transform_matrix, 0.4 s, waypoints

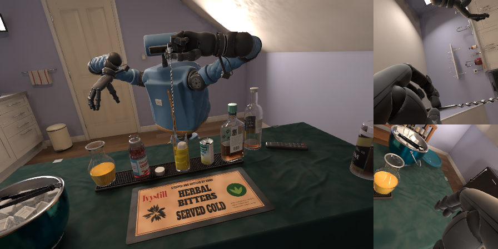R 562 1 1018, 0 0 -100, 100 0 0, 96, tips 17 -13 122, 29 106 124, 6 107 125, -18 107 121. L 612 471 1211, 96 -23 -18, 15 91 -39, 0, tips 17 -37 107, 24 -51 109, 6 -45 63, -14 -43 56. Camera 1030 834 1218, -74 -57 -37, -58 81 -9
right matrix: 0.000 1.000 -0.002 0.562 1.000 0.000 -0.002 0.001 -0.002 -0.002 -1.000 1.018; gripper: 0.096; thumb: 0.017 -0.013 0.122; index: 0.029 0.106 0.124; middle: 0.006 0.107 0.125; ring: -0.018 0.107 0.121
left matrix: -0.254 0.149 0.956 0.612 -0.345 0.909 -0.234 0.471 -0.904 -0.389 -0.179 1.211; gripper: 0.000; thumb: 0.017 -0.037 0.107; index: 0.024 -0.051 0.109; middle: 0.006 -0.045 0.063; ring: -0.014 -0.043 0.056

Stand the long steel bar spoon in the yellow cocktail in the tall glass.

left matrix: -0.360 0.531 0.767 0.567 -0.218 0.752 -0.622 0.422 -0.907 -0.391 -0.155 1.205; thumb: 0.019 -0.044 0.104; index: 0.023 -0.043 0.103; ring: -0.013 -0.042 0.057
